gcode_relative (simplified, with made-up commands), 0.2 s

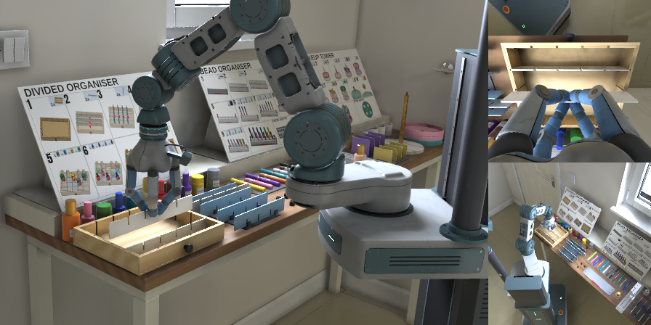R 528 -99 85, -1 -1 -100, 100 -1 -1, 6, tips 0 -13 156, 12 0 156, 0 12 156, -12 0 156. Base. Camera 512 1222 589, -13 -95 -29, -99 12 5

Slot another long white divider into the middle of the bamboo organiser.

G91 G1 X-0.5 Y-0.1 Z-4.1 A-0.4 B0.3 C0.0 S0.0
